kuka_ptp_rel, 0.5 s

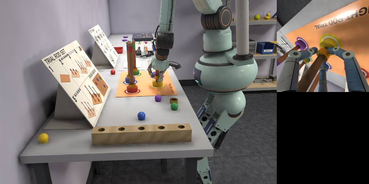R joints -37 34 129 -53 43 47, 294 95 51, 9 -54 -84, 78 56 -28, 31, tips 0 -25 146, 19 11 146, -20 12 146. Torso joints 285. Base. Camera 391 1320 433, 1 -94 -35, -100 1 -4

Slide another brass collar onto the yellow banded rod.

PTP_REL {A1 -0.04, A2 0.29, A3 -0.04, A4 -0.20, A5 -0.14, A6 0.32}
GRIP(28.6)
SET_index({index_x -1.3, index_y 0.1, index_z -0.4})
SET_middle({middle_x -1.1, middle_y 1.3, middle_z 0.6})
